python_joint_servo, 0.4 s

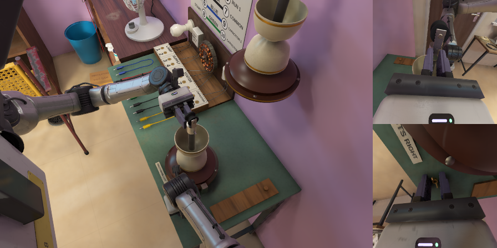R joints 75 17 -113 106 66 -70 12, 389 -16 13, 2 0 -100, 100 -9 2, 22. L joints 28 37 -24 107 122 -60 118, 480 130 273, 1 -100 -1, -100 -1 0, 12. Torso joints 323. Base. Camera 308 -250 866, 23 52 -83, 90 -43 -2
right.servo_j([1.302, 0.300, -1.965, 1.856, 1.144, -1.216, 0.209])
right.gripper.move(0.022)
left.servo_j([0.482, 0.641, -0.422, 1.870, 2.132, -1.055, 2.061])
left.gripper.move(0.012)
torso.move(0.323)
base.move(0.000, 0.000, 0.000)

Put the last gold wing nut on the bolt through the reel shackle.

right.gripper.move(0.000)
left.servo_j([0.482, 0.641, -0.422, 1.870, 2.133, -1.055, 2.061])
left.gripper.move(0.000)
